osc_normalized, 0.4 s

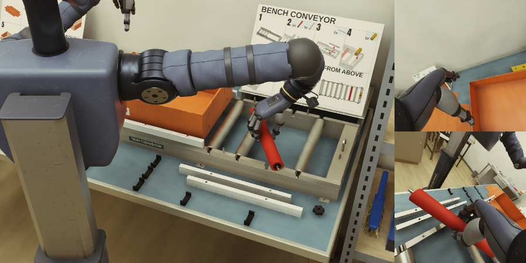R 255 -513 155, -3 6 -100, -21 98 6, 29, tips 17 24 124, 21 68 126, 4 68 126, -13 67 121, -28 62 109. L 587 -86 374, 0 0 -100, -100 0 0, 96, tips 15 12 123, 21 -106 124, 4 -106 125, -13 -107 122, -28 -104 102. Base. Camera -959 -361 1132, 78 3 -62, 3 -100 -2

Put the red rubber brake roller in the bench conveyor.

[0.231, -0.155, 0.007, -0.044, 0.000, -0.400, 0.70, -0.006, 0.000, 0.000, 0.000, 0.003, 0.006, 0.000, 0.000, 0.000, 0.000, 0.000, 0.000, 0.000, 0.000, 0.000, 0.000, 0.000, 0.000, 0.000, 0.000, 0.000, -1.00, 0.000, 0.000, 0.000, 0.000, 0.000, 0.000, 0.000, 0.000, 0.000, 0.000, 0.000, 0.000, 0.000, 0.000, 0.000, 0.000, 0.000, 0.000]
